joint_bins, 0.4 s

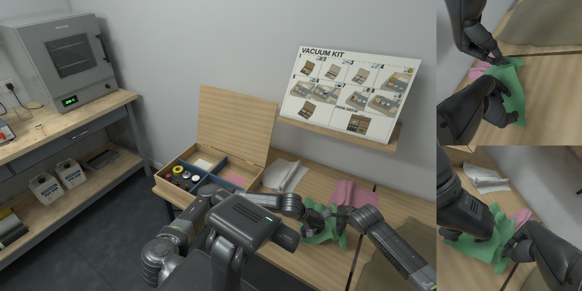R joints 101 45 -88 101 70 -63 39, 579 -149 85, 0 0 -100, 93 37 0, 0, tips 14 39 125, 17 52 126, 7 45 63, -10 43 56, -22 42 51. L joints 82 16 -74 94 53 -71 36, 535 -68 27, 0 0 -100, -77 64 0, 23, tips 15 -21 124, 15 -73 125, 6 -44 74, -10 -40 66, -21 -39 60. Torso joints 187. Base. Camera -95 -133 903, 62 50 -60, 59 -81 -6

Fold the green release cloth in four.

128 128 128 128 128 128 128 1 128 128 128 128 128 128 128 128 128 128 128 128 128 128 128 125 128 127 127 125 130 128 61 128 128 128 128 128 128 128 128 128 128 128 128 128 128 128 128 128 128 128
